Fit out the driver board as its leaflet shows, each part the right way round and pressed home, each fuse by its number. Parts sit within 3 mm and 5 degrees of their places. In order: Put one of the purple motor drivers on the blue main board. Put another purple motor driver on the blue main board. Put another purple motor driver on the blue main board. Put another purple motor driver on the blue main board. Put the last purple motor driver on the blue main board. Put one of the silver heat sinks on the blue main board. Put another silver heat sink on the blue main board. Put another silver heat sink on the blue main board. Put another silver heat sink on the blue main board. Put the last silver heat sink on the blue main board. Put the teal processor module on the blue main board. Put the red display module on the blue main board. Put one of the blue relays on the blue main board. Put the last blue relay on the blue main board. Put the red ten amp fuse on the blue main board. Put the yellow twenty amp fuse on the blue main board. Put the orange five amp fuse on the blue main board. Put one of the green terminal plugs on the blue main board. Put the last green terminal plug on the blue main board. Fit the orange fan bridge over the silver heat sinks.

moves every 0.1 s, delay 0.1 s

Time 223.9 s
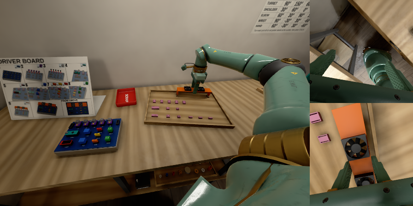C540 R559589390500600500503500600043e596533327 L377545243498600500578501562110e381514174 E462540

R501490499
R500495500
hold
hold
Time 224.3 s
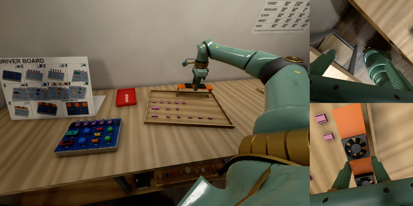C540 R559585390500600500503500600043e596532327 L377545243498600500578501562110e381514174 E462540

hold
R501495499
R499488499e498494499
R494478496e497490500
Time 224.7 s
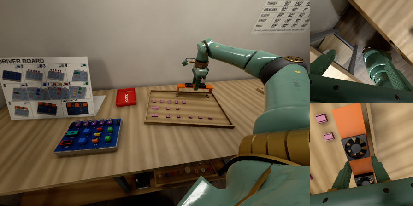C540 R559583390500600500503500600043e595531327 L377545243498600500578501562110e381514174 E462540

R487471493e495488502
R475475487500499500500
R464483481
R455491477500498500500
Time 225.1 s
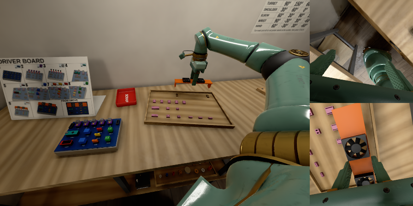C540 R551573386500600500502500600043e594527327 L377545243498600500578501562110e381514174 E462540

R450497474
R447500473499498501500
R447500474499498501500
R447500473500498501500
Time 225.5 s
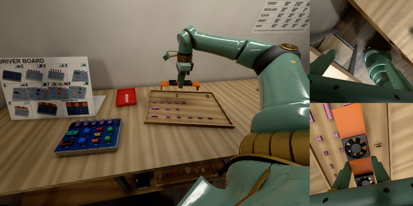C540 R529572375501600500500500600043e588524330 L377545243498600500578501562110e381514174 E462540

R447500473500498501500e471489511
R446500473500498501500
R446499473500498501500
R446499473500498501500
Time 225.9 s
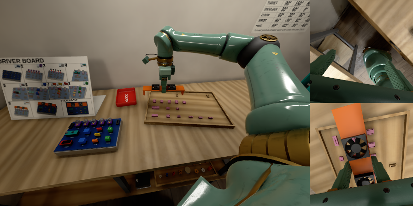C540 R506572364501600500497500600043e576519335 L377545243498600500578501562110e381514174 E462540

R446500474500498501500
R446500474500498501500
R447499474499498501500
R447499474500498501500
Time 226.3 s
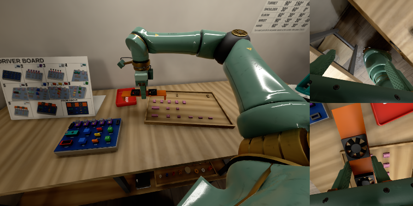C540 R482572352501600500494500600043e557517339 L377545243498600500578501562110e381514174 E462540

R446500473500498501500
R447500473500498501500
R446500473500498501500
R446501473500498501500
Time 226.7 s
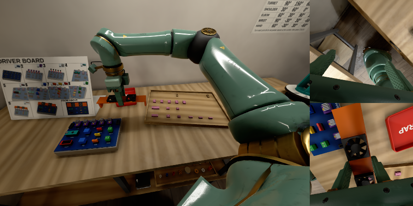C540 R459572341501600500491500600043e535516338 L377545243498600500578501562110e381514174 E462540

R447504474500498501500
R452511476500498501500
R459517480500498501500
R470519485
